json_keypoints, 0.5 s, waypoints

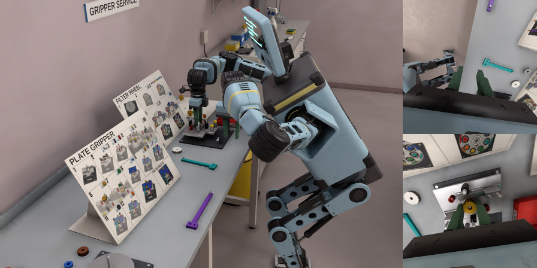R 511 -52 78, 0 0 -100, -24 -97 0, 28. L 350 270 172, -1 1 -100, 97 -24 -1, 32. Base. Camera 321 1596 828, 10 -89 -44, -99 -10 -1
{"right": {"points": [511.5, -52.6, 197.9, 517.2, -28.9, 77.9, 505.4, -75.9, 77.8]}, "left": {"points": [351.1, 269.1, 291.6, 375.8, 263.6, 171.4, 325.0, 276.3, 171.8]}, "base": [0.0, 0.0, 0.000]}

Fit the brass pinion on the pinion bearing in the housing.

{"right": {"points": [511.4, -52.4, 186.5, 513.7, -42.6, 66.5, 508.8, -62.0, 66.5]}}
